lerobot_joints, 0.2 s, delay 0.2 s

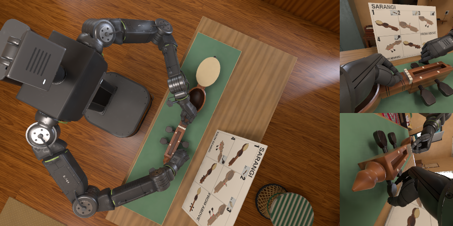R joints 68 41 -77 90 92 -45 -68, 584 -86 52, 48 7 -87, -13 99 1, 24, tips 11 14 104, 13 64 105, 6 37 57, -9 35 51, -18 34 46. L joints 33 40 -41 118 42 -59 69, 515 65 88, 3 -65 -76, -100 -3 -2, 0, tips 16 -36 103, 14 -44 104, 6 -38 53, -8 -36 47, -18 -35 43. Torso joints 657. Base. Camera 484 0 1095, -5 7 -100, 90 44 -1
{"right_j1.pos": 68.0, "right_j2.pos": 40.5, "right_j3.pos": -76.9, "right_j4.pos": 89.6, "right_j5.pos": 91.5, "right_j6.pos": -45.0, "right_j7.pos": -67.9, "right_grip.pos": 29, "right_thumb_x.pos": 10.9, "right_thumb_y.pos": 14.0, "right_thumb_z.pos": 104.3, "right_index_x.pos": 12.8, "right_index_y.pos": 63.7, "right_index_z.pos": 105.3, "right_middle_x.pos": 5.5, "right_middle_y.pos": 36.8, "right_middle_z.pos": 56.9, "right_ring_x.pos": -8.5, "right_ring_y.pos": 34.6, "right_ring_z.pos": 50.7, "right_little_x.pos": -18.1, "right_little_y.pos": 34.1, "right_little_z.pos": 45.7, "left_j1.pos": 33.5, "left_j2.pos": 39.9, "left_j3.pos": -40.8, "left_j4.pos": 117.8, "left_j5.pos": 41.9, "left_j6.pos": -59.0, "left_j7.pos": 69.1, "left_grip.pos": 0, "left_thumb_x.pos": 16.0, "left_thumb_y.pos": -35.8, "left_thumb_z.pos": 103.2, "left_index_x.pos": 14.5, "left_index_y.pos": -43.8, "left_index_z.pos": 103.7, "left_middle_x.pos": 5.7, "left_middle_y.pos": -38.3, "left_middle_z.pos": 53.2, "left_ring_x.pos": -8.1, "left_ring_y.pos": -36.1, "left_ring_z.pos": 47.2, "left_little_x.pos": -18.3, "left_little_y.pos": -35.3, "left_little_z.pos": 42.6, "t1.pos": 656.7, "forward.pos": 0.0, "left.pos": 0.0, "turn_left.pos": 0.0}

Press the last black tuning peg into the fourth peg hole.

{"right_j1.pos": 68.7, "right_j2.pos": 39.1, "right_j3.pos": -76.9, "right_j4.pos": 86.9, "right_j5.pos": 93.0, "right_j6.pos": -47.2, "right_j7.pos": -67.6, "right_grip.pos": 31, "right_thumb_x.pos": 11.6, "right_thumb_y.pos": 14.0, "right_thumb_z.pos": 104.3, "right_index_x.pos": 13.0, "right_index_y.pos": 64.2, "right_index_z.pos": 105.3, "right_middle_x.pos": 5.5, "right_middle_y.pos": 36.9, "right_middle_z.pos": 61.3, "right_ring_x.pos": -8.6, "right_ring_y.pos": 33.6, "right_ring_z.pos": 54.7, "right_little_x.pos": -18.2, "right_little_y.pos": 33.4, "right_little_z.pos": 49.2, "left_j1.pos": 32.8, "left_j2.pos": 39.1, "left_j3.pos": -41.8, "left_j4.pos": 116.6, "left_j5.pos": 41.1, "left_j6.pos": -58.7, "left_j7.pos": 68.7, "left_grip.pos": 0, "left_thumb_x.pos": 13.4, "left_thumb_y.pos": -39.4, "left_thumb_z.pos": 101.1, "left_index_x.pos": 14.6, "left_index_y.pos": -39.1, "left_index_z.pos": 102.3, "left_middle_x.pos": 5.7, "left_middle_y.pos": -37.5, "left_middle_z.pos": 53.7, "left_ring_x.pos": -8.1, "left_ring_y.pos": -35.3, "left_ring_z.pos": 47.6, "left_little_x.pos": -17.8, "left_little_y.pos": -34.6, "left_little_z.pos": 43.2, "t1.pos": 655.5, "forward.pos": -0.2, "left.pos": -0.1, "turn_left.pos": 0.0}
